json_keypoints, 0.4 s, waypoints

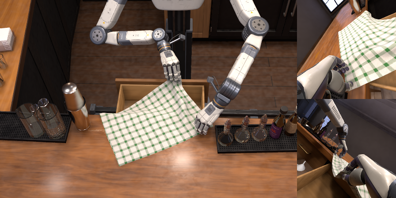R 474 2 1101, 55 20 -81, 76 28 59, 0, tips 17 40 125, 21 55 127, 5 52 126, -13 47 122, -28 49 109. L 715 127 1066, 0 0 -100, -58 81 0, 35, tips 15 -21 125, 21 -72 125, 4 -71 125, -12 -72 122, -28 -74 109. Base. Camera 1639 40 2453, -61 -10 -79, -7 100 -7
{"right": {"points": [407.6, -22.9, 1197.6, 466.3, -1.1, 1094.7, 481.4, 4.5, 1106.5], "thumb": [16.6, 40.4, 124.7], "index": [21.3, 54.8, 126.9], "middle": [5.1, 51.8, 126.0], "ring": [-12.5, 47.0, 122.0], "little": [-27.9, 49.3, 109.3]}, "left": {"points": [715.2, 126.2, 1186.3, 699.3, 148.9, 1066.3, 731.2, 104.1, 1066.2], "thumb": [14.6, -21.4, 124.7], "index": [20.9, -71.6, 125.3], "middle": [3.9, -71.3, 125.0], "ring": [-12.4, -71.7, 121.7], "little": [-27.6, -74.0, 109.3]}, "base": [0.0, 0.0, 0.000]}

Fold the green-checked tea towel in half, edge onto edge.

{"right": {"points": [408.4, -23.0, 1197.4, 466.9, -1.3, 1094.5, 482.1, 4.3, 1106.2], "thumb": [19.0, 71.8, 108.9], "index": [19.1, 31.4, 116.8], "middle": [5.1, 42.0, 120.8], "ring": [-12.5, 46.8, 121.9], "little": [-27.8, 49.3, 109.4]}, "left": {"points": [718.1, 122.7, 1184.4, 705.9, 140.0, 1064.4, 730.2, 105.9, 1064.4], "thumb": [15.4, -29.1, 123.8], "index": [20.9, -63.8, 125.4], "middle": [3.9, -64.9, 125.0], "ring": [-12.4, -63.6, 121.7], "little": [-27.6, -65.8, 109.3]}, "base": [0.0, -0.1, 0.000]}
